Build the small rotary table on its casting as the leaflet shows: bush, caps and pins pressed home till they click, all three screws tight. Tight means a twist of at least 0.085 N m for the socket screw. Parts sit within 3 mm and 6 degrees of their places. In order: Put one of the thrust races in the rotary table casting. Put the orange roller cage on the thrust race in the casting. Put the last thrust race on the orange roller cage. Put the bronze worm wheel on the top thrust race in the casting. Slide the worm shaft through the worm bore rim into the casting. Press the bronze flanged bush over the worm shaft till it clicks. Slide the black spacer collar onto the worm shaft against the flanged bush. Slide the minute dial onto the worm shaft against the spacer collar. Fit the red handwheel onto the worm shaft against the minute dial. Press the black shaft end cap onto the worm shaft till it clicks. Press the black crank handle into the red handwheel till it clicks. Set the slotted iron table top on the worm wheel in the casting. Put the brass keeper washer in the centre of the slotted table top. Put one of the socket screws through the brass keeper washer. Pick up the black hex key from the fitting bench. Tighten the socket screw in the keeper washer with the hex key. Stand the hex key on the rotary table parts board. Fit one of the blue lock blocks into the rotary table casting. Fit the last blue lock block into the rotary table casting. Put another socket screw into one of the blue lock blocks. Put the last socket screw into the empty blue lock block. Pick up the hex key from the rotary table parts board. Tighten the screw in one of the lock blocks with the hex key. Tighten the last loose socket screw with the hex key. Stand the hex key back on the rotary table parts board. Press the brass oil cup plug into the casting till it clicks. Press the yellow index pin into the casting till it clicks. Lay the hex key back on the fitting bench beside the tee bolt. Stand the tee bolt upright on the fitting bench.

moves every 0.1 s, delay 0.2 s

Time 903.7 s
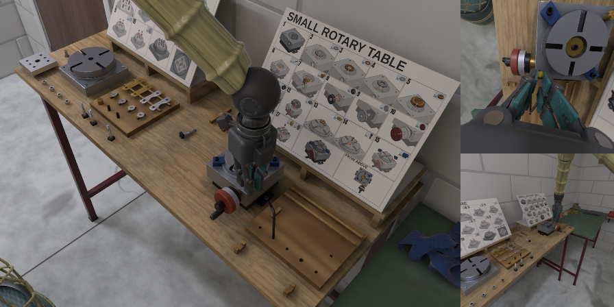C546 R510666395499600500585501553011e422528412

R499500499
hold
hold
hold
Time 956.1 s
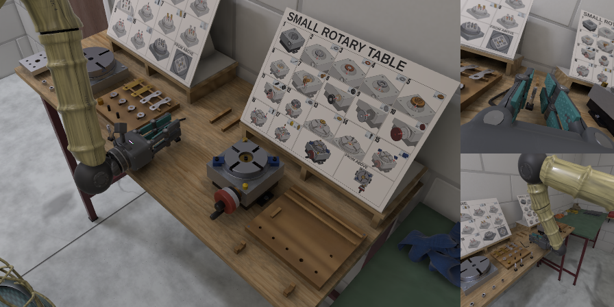C546 R460680453569498572572500431024e401571457

R493479494494501504500e484467495
R494472496492501506540
R496469497490501509540
R497469498489501510540e464440482
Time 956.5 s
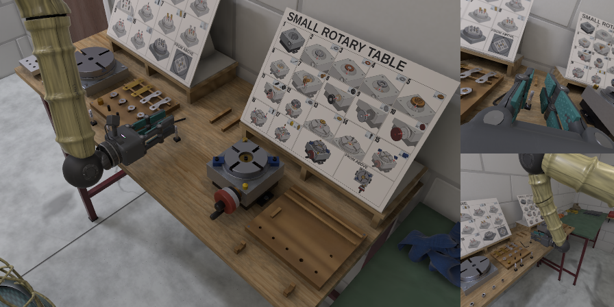C546 R457673450570506571571499430024e397563456

R499471498489500510540e470439473
R500474498489500511540e477440466
R500475499489500511536e481439458
R499475500490500511500e486441451
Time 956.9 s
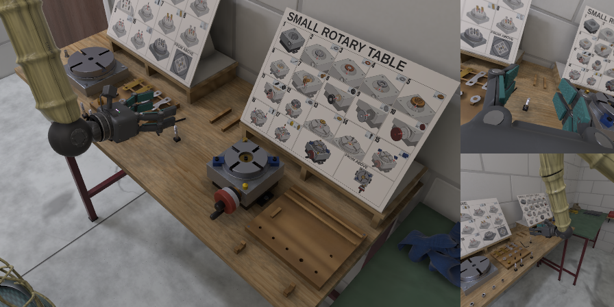C546 R456660449568527568571498430082e383539448

R499480500492500509500e488454457
R500487500494500506500
R500494501
R501497500
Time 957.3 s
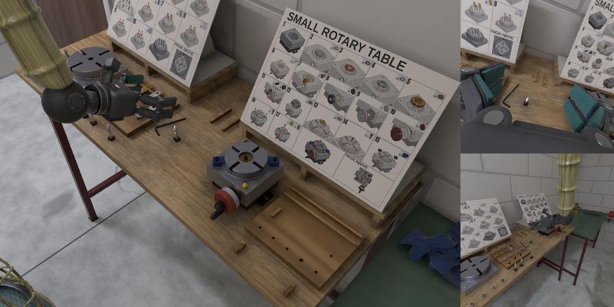C546 R456651449563545563571499430112e377515430

hold
R500500499
hold
R499500501
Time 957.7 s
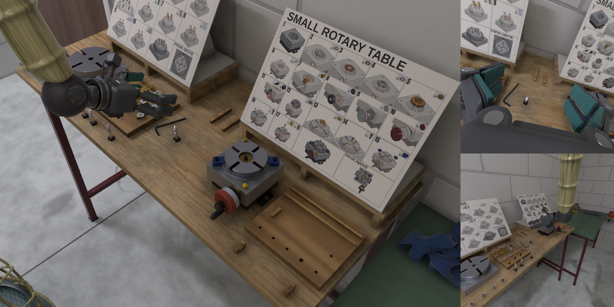C546 R456650448563547563571499430112e375512427

hold
hold
R500500500
hold
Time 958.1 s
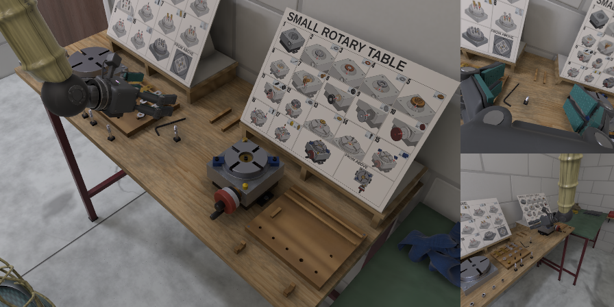C546 R456650449563547562571499430112e374512428

hold
hold
hold
hold
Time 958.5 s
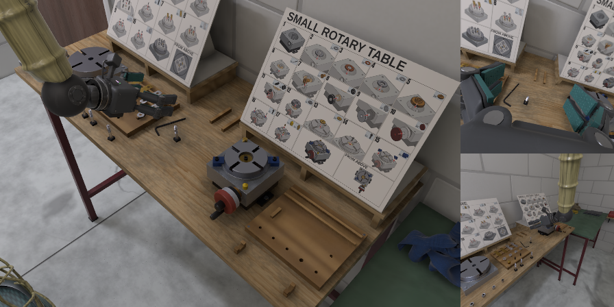C546 R456650449563547562571499430112e374512428

hold
hold
hold
hold
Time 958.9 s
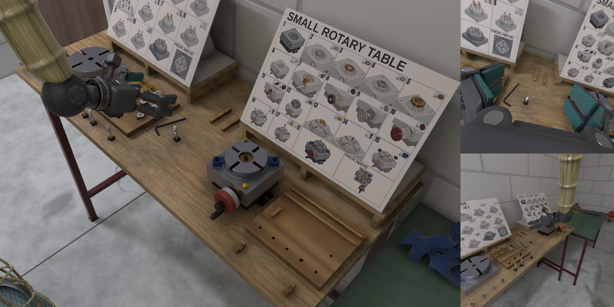C546 R456650449563547562571499430112e374512428

done
